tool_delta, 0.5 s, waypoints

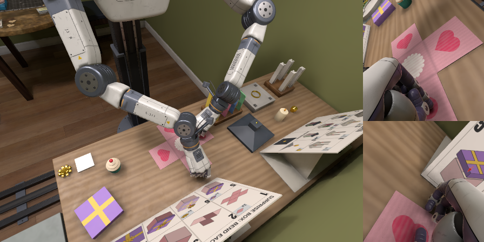R 118 689 282, -3 100 5, 57 6 -82, 16, tips 17 26 106, 17 70 108, 6 43 74, -10 40 66, -21 39 60. L 124 675 453, -1 100 0, 80 1 60, 0, tips 21 -44 81, 19 -40 121, 6 -44 74, -10 -40 66, -22 -39 60. Camera 687, 6 80 60, 100 -8 0

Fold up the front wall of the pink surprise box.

R500497502501500500497t500500501i501494499m500501500r500500500l500500500 L500502504500500500500t501499500i499495502m500500501r500500500l500501501
